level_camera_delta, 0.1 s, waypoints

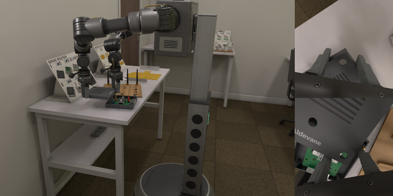R -190 510 1559, 0 100 1, -53 -1 85, 55. L -362 510 1446, -2 100 -1, -54 0 84, 54. Base. Camera 596, 1 34 94, 100 -2 0

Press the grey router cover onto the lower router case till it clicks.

R540500510499506501496 L550500510501497498498 B500500500
